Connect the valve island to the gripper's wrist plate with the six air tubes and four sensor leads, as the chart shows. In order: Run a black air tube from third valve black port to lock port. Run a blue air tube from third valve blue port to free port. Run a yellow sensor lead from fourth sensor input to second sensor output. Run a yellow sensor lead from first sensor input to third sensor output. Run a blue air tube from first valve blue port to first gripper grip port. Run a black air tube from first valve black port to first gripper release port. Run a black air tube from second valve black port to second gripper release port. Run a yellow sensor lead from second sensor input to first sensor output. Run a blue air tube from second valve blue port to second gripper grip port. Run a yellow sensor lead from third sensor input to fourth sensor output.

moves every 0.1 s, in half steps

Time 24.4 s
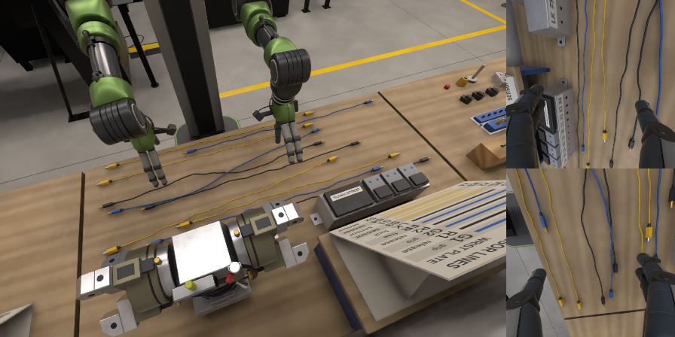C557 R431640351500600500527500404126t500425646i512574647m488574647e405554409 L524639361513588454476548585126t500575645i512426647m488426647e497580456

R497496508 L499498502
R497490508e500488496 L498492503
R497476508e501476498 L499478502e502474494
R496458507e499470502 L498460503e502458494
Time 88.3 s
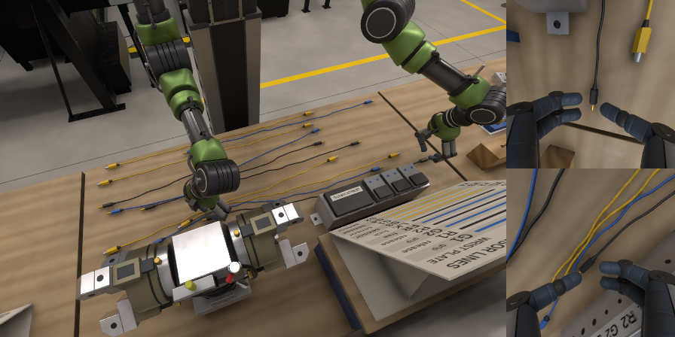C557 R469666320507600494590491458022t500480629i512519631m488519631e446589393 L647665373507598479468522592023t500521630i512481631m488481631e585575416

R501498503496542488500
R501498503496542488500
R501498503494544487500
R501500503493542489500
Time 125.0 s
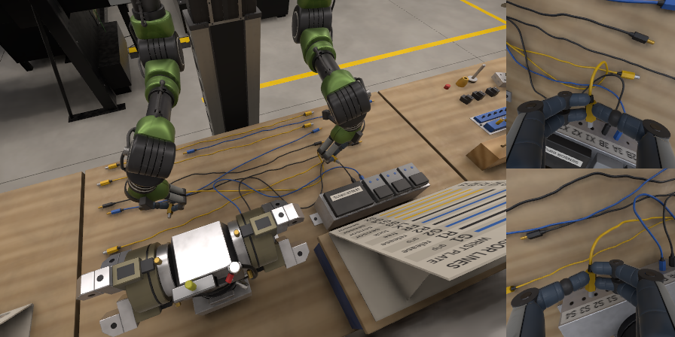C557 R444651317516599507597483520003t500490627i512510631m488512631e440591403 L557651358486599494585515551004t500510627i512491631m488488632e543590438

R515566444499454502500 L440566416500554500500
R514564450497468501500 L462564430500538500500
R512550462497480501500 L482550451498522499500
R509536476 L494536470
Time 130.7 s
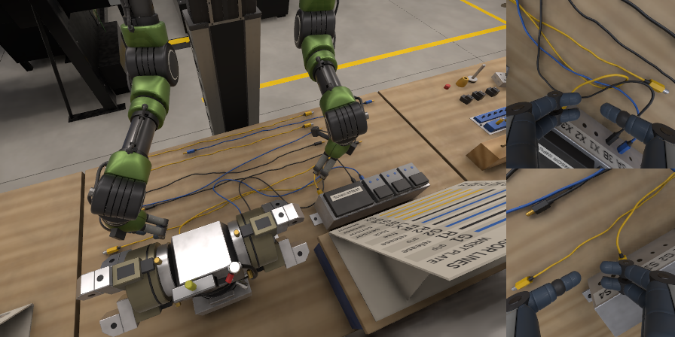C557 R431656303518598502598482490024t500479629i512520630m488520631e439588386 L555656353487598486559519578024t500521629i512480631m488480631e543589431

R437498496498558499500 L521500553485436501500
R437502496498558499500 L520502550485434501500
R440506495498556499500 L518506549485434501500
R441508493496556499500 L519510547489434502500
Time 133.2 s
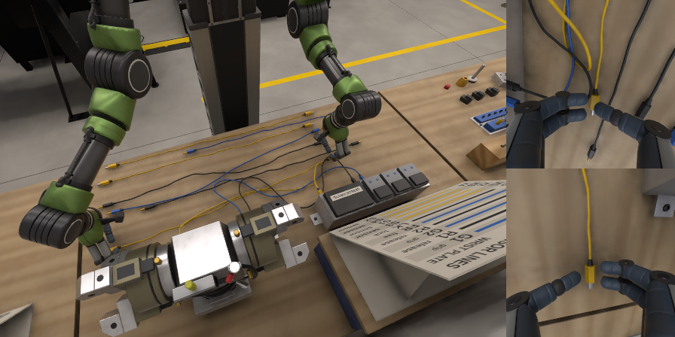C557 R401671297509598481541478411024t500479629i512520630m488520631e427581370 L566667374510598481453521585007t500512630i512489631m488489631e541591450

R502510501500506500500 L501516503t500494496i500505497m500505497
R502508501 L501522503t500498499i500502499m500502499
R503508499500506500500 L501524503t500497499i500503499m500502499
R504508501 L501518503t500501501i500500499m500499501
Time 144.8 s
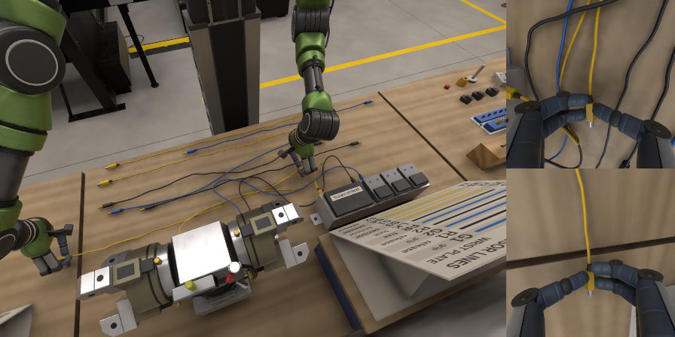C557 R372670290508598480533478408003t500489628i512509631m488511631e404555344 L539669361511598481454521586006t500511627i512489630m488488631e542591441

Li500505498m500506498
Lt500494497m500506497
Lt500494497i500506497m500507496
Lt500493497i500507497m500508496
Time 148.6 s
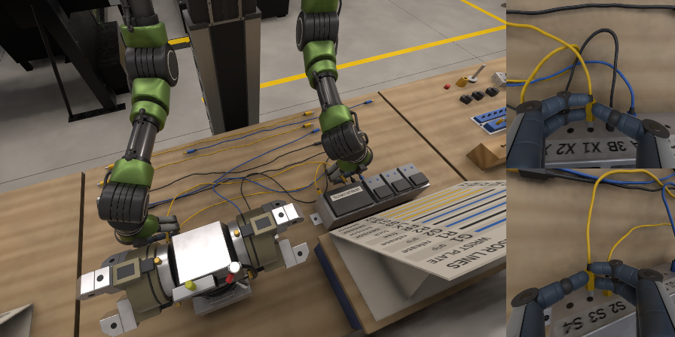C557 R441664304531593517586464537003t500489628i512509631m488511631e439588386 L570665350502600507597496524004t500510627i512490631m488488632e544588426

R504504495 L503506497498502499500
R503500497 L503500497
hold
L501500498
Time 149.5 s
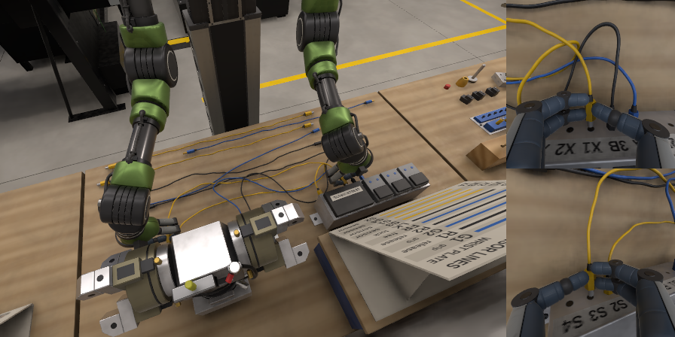C557 R441665303531594517586465537003t500489628i512509631m488511631e439588385 L571666349502600507597496523004t500510627i512490631m488488632e544588424

R501500496502500501500t500511494m500483486 L501496498502496501500t500488492m500514491
R502500494 L502496494t500487491i500514491m500515490
R503498493i500488492 L502498494
R503498491 L505498493t500487492
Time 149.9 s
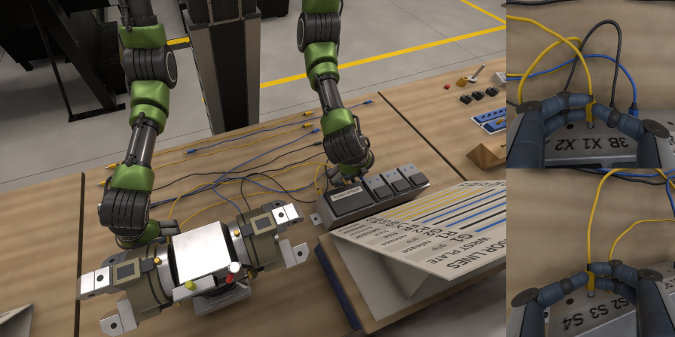C557 R442665301531593518586465537003t500489628i512509631m488511631e439587383 L571665348502600508597496525004t500510627i512490630m488488631e544587423

R503498491 L505498493
R505498491 L505498491
R506496489 L503498491
R504496489
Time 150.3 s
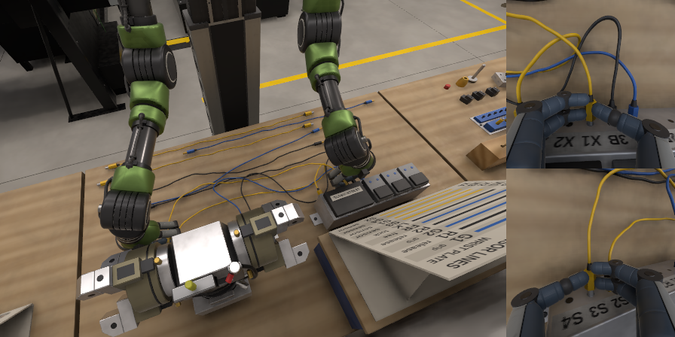C557 R442665301531593518586465537003t500489628i512509631m488511631e439587381 L571665347502600508597496525004t500510627i512490630m488488632e545587421

L503498492
hold
R504496489
hold
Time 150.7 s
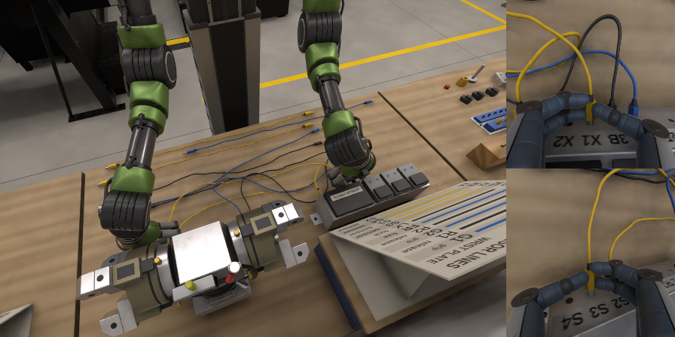C557 R442665301531593518586465537003t500489628i512509631m488511631e439587381 L571665347502600508597496525004t500510627i512490630m488488632e545587420

hold
hold
R503496486
R504496484
hold
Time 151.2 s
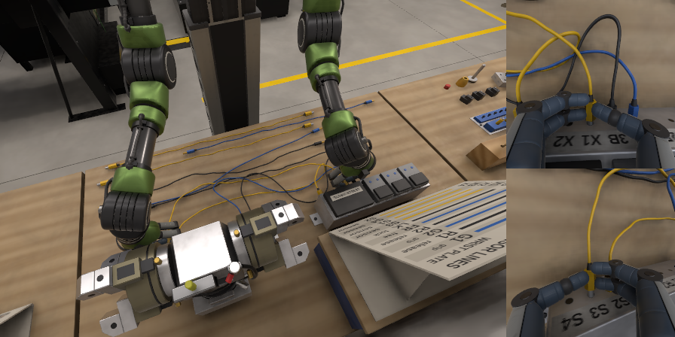C557 R442666301531593518586465537003t500489628i512509631m488511631e439587381 L571665347502600508597496525004t500510627i512490630m488488632e545587420

hold
R503496493
hold
hold
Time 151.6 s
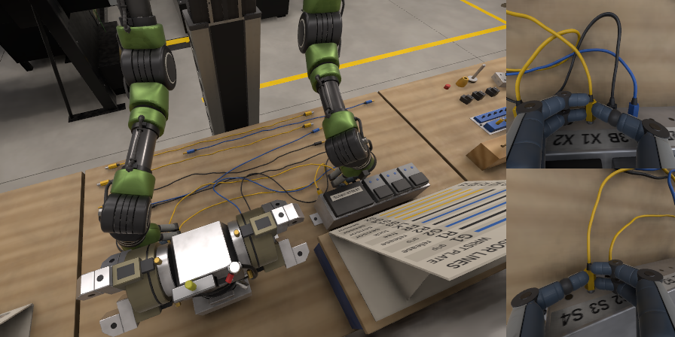C557 R442666299531593518586465537003t500489628i512509630m488511631e439586380 L572665346502600508597496525004t500510627i512490630m488488632e545587420

hold
R505496487500498500500 L504496489
R508496479502494501500 L507496481
R510496474 L510496474
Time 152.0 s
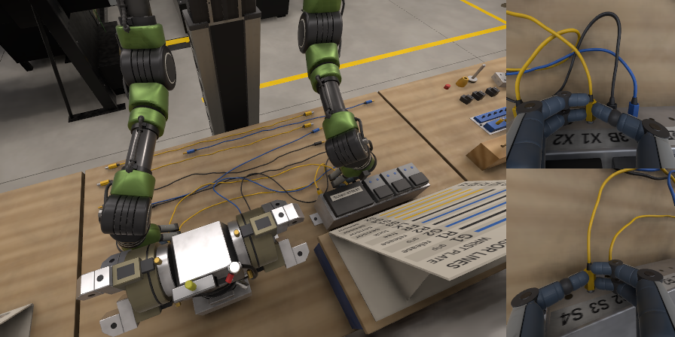C557 R443666299530593519586464538003t500489628i512509630m488511631e439586378 L572665346502600508597496525004t500510627i512490630m488488632e545586419

R509494469 L511496470
R509494471 L511494470
Rt500514489m500487492
L508494477t500487491i500512493m500514491
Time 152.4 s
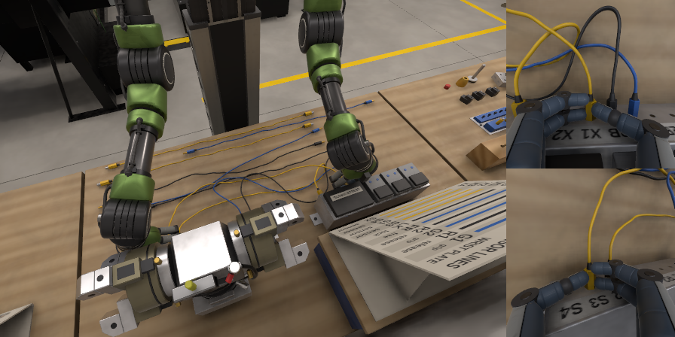C557 R443665298530593521585464538003t500489628i512509630m488511631e439585376 L572665345502600509597496525004t500510627i512490631m488488632e545585417

hold
hold
R504496489 L504496489
R501498498 L501496498
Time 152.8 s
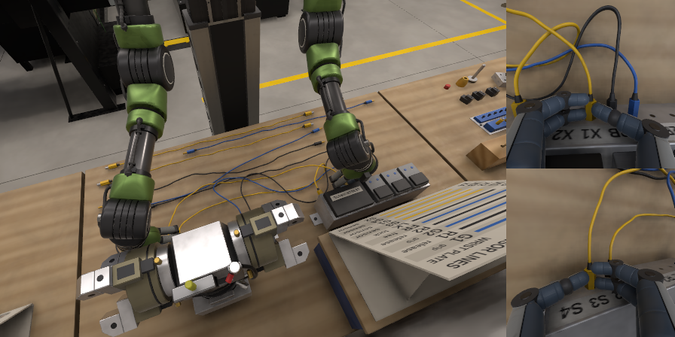C557 R443665298530593520585464538003t500489628i512509630m488511631e439585376 L572665345502600508597496525004t500510627i512490631m488488632e545586417

R499498502 L499496502
R500498504t500511493i500490495m500490494 L499496504t500489493i500510494m500511493
Rt500504498i500496498m500496498 Lt500496498i500504498m500504498
Rt500499500i500501500m500501500 Lt500501500i500499500m500499500
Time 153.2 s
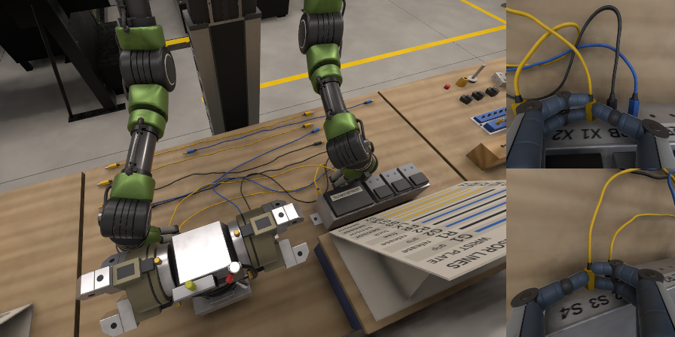C557 R443665298530593520585464539004t500489628i512509631m488511631e439586378 L572665345502600508597496525004t500510628i512490631m488488632e545586419

Rt500498500i500502500m500502500 Lt500502500i500498500m500498500
R502496501t500496500i500504500m500504500 Lt500504500i500496500m500496500
R501488503t500496500i500504500m500504500 L499488502t500504500i500496500m500496500
R497478507t500496500i500504500m500504500 L500478506500498500500i500496500
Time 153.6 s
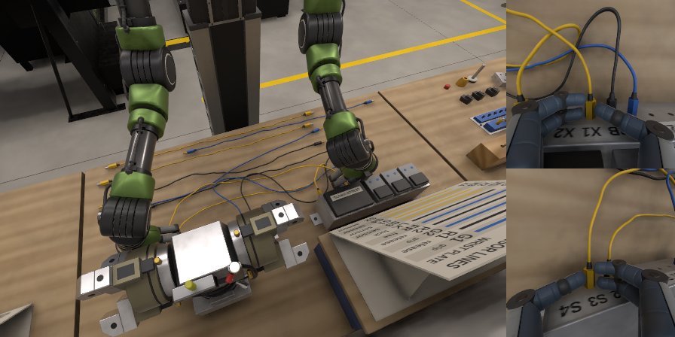C557 R443664298530593520585465539011t500485628i512513631m488515631e439586378 L572664345502600508597496525012t500514628i512486631m488484632e545586419

R487472519499508502500t500495501i500507500m500505500 L496472516499492502500t500505501i500494500m500495499
R476470530499518502500 L494472528499482502500t500505501i500496500m500497499
R467472532499530502500t500497501i500504500m500502499 L491472541497470503500m500498499
R462472528497538501500t500498501 L489474553496458505500t500503501
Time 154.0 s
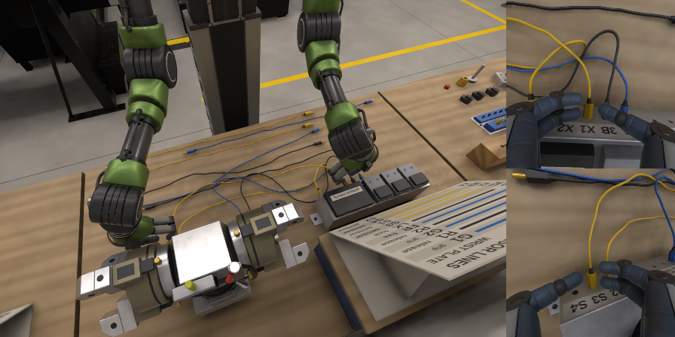C557 R439660302531594515589466528020t500481629i512519631m488519631e438587384 L571659350500600506593498537021t500519629i512482631m488481631e545588423

R455476528497548503500 L487476563495448507500
R450480531499554504500 L486480572495442507500
R447484534499558504500 L484486577492440505500
R444488537500558506500 L483490579485442505500
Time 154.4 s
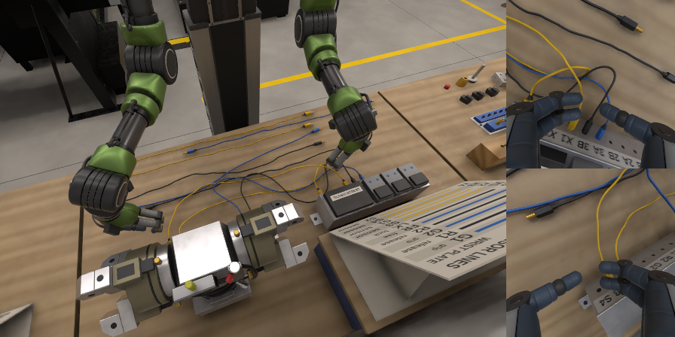C557 R430656307532595503595468498021t500480629i512519631m488519630e437589390 L568656362495600500575504567022t500520629i512481631m488481631e544590433

R443492539500560506500 L483494581479444505500
R443496539500560506500 L483496581475444504500
R446498537500558504500 L481500580475444504500
R446502536500556504500 L482502577479442505500
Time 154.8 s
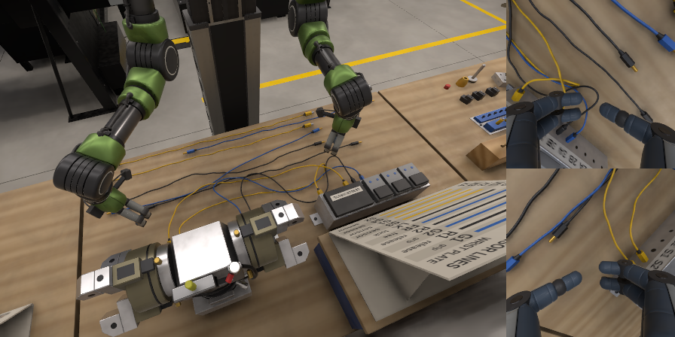C557 R420656313528596492589470465021t500480629i512519631m488519630e436590396 L565655375496599484548516586022t500520629i512481631m488481631e541591451

R447504534500556504500 L483506575483440506500
R450508532502556505500 L484508573487440506500
R450510532502554505500 L482512572491440507500
R450512531502554505500 L482514570495438507500
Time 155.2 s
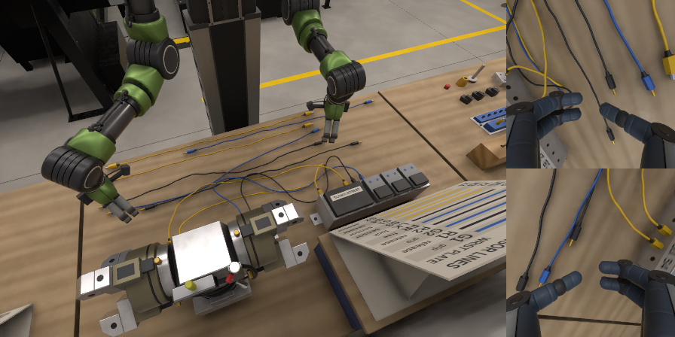C557 R410657318522596484572473437021t500480629i512519631m488519630e436590398 L562657387500597475513525596022t500520629i512481631m488481631e537589466

R450516532502554505500 L482516570500438506500
R450520532502554505500 L482520570504438506500
R450526532502556505500 L482526572506438507500
R450530531503554503500 L482532570507440505500
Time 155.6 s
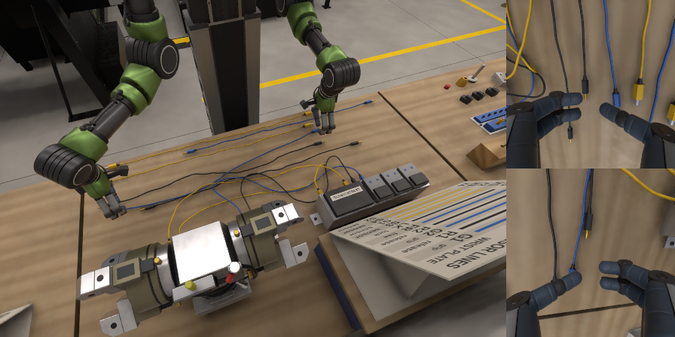C557 R401661324513597479548476416021t500480629i512519631m488519630e435590399 L558661400506597478475523594022t500520629i512481631m488481631e533587475

R458530527503546503500 L486532561506450502500
R466528522503536503500 L489530547502462501500
R480522514503524503500 L493522531500476500500
R488514508 L496516518498486499500
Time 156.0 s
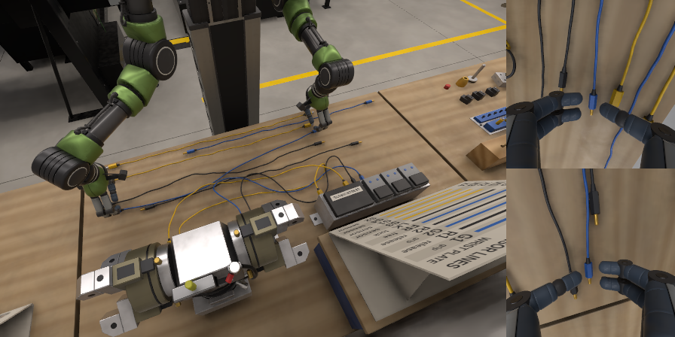C557 R395666327507598479529478407021t500480629i512519631m488519630e434590398 L557666408510598481454521586022t500520629i512481631m488481631e530584480

R494506504500506500500
R497502503500502500500
hold
hold
hold
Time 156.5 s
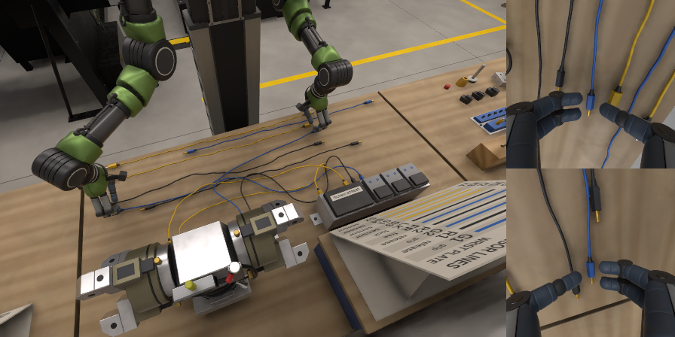C557 R395667327506598479528478407021t500480629i512519631m488519630e433590398 L556667408511598481453522586022t500520629i512481631m488481631e529584481

L512508496506502502500
L521516489511504506500
R502498501 L521522489511504506500
L513522494
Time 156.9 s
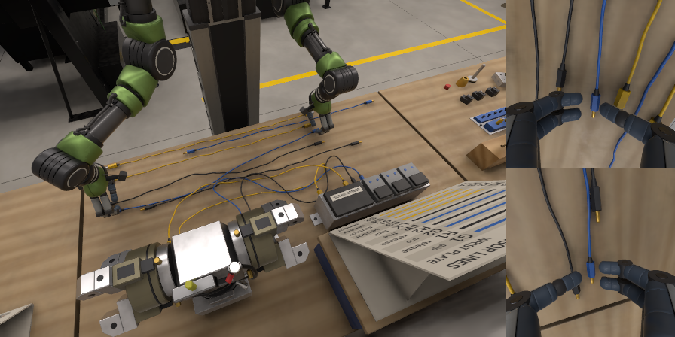C557 R395667327506598479528478407021t500480629i512519631m488519630e433590398 L559670406507599486454516587022t500520629i512481631m488481631e530586475

L506518496
L505510493
L506504489
L508500484
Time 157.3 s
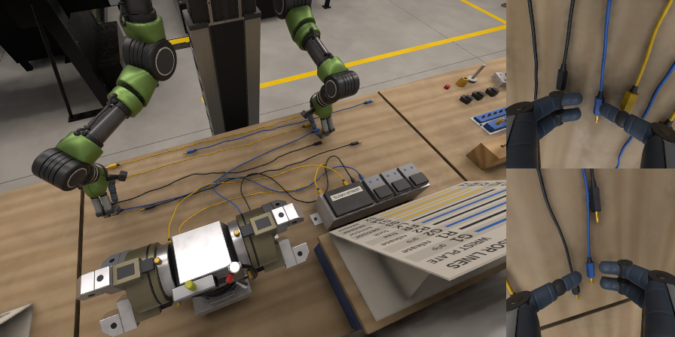C557 R395667327506598479528478407021t500480629i512519631m488519630e433590398 L560671405507599486454516588022t500520629i512481631m488481631e531587473

L511500481
L511500481
L511500483
L511498483
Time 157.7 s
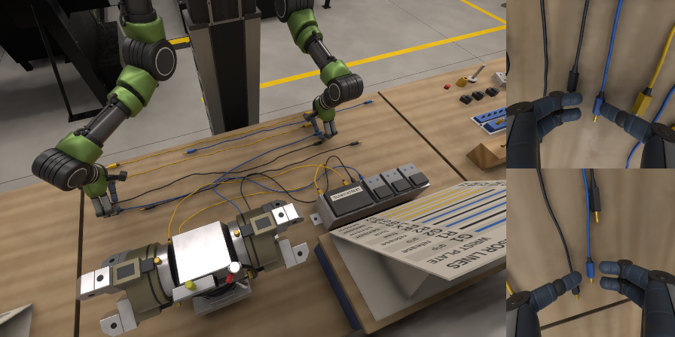C557 R395667327506598479528478407021t500480629i512519631m488519630e433590398 L562671401507599486454516588022t500520629i512481631m488481631e533588469

L506494489
L503490497
L499484504498500499500
L495480507496500499500
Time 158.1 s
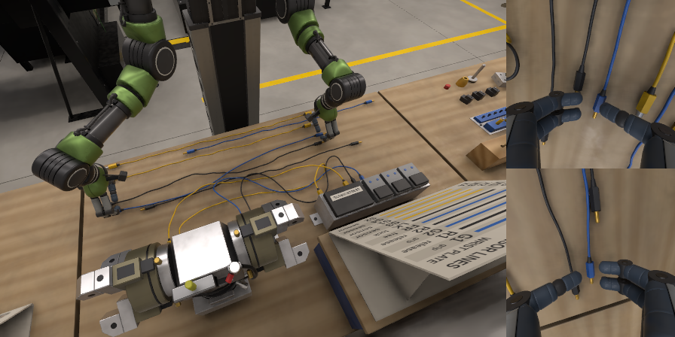C557 R395667327506598479528478407021t500480629i512519631m488519630e433590398 L563670400508599486454516587022t500520629i512481631m488481631e533588468

L486478516493500495500
L479482522489500494500
L482488519
L491494512
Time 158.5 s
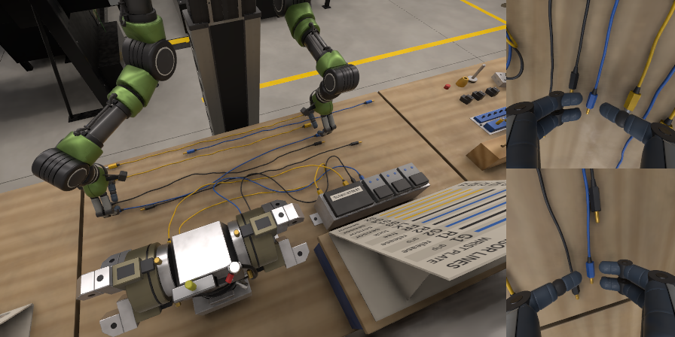C557 R395667327506598479528478407021t500480629i512519631m488519630e433590398 L560667403510598481455522587022t500520629i512481631m488481631e531586475

hold
hold
hold
hold
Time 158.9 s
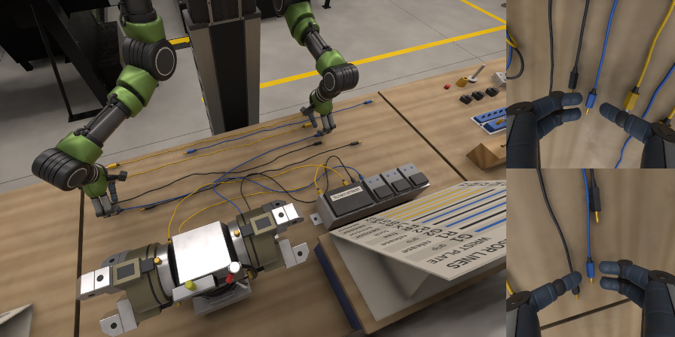C557 R395667327506598479528478407021t500480629i512519631m488519630e433590398 L560667403510598481455522587022t500520629i512481631m488481631e531586476

hold
L499500502
hold
hold
R503514499 L501516498500510500500
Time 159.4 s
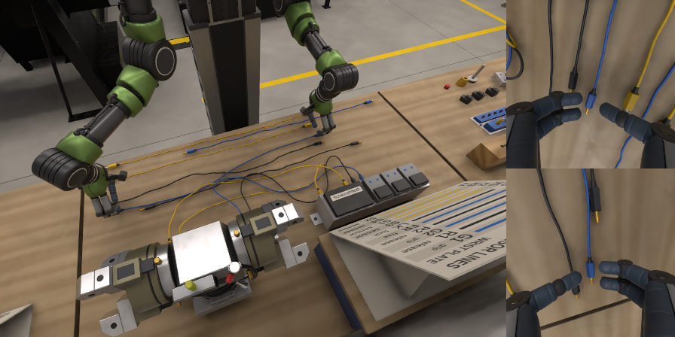C557 R395667327506598479528478407021t500480629i512519631m488519630e433590398 L559667403510598481455522587022t500520629i512481631m488481631e531586476

R503528497 L501530498500522500500
R506534496 L501536496500528500500
R504530495 L501532498500528500500
R503524497 L501524498500520500500
